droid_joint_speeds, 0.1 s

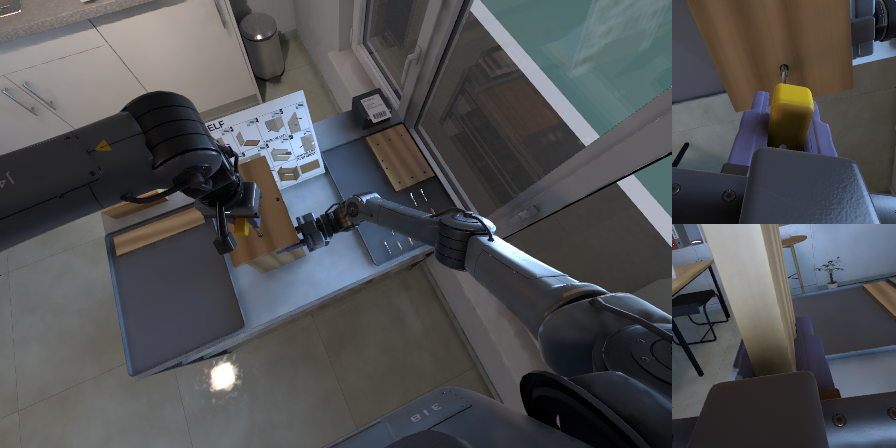R joints 36 14 -71 42 -36 58 10, 460 43 196, 1 100 1, 100 -1 -1, 20. L joints 107 17 -112 101 -70 13 149, 462 62 419, 0 -1 -100, -41 -91 1, 26. Torso joints 659. Base. Camera 209 -21 964, 30 -13 -94, -40 -92 0

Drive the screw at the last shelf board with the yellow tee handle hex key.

[-0.02, 0.05, 0.06, 0.12, -0.03, -0.07, 0.01, 1.00, 0.21, -0.10, -0.23, 0.01, 0.21, 0.18, -1.62, 1.00, -0.016, 0.000, 0.000, 0.00]
